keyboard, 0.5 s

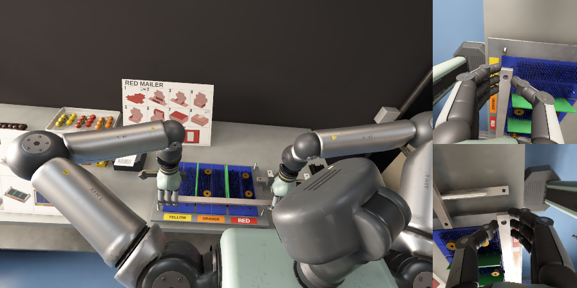R 296 722 485, 2 100 -3, 0 -3 -100, 16, tips 0 -19 145, 23 15 146, 0 15 147, -23 15 147. L -86 728 484, -1 100 -4, -1 4 100, 16, tips 0 19 145, 23 -15 147, 0 -16 147, -23 -16 147. Base. Camera 806, 7 68 73, 99 -11 0

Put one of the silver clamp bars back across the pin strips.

R> a32 f20 s6 x15 L> a35 f15 s7 x15
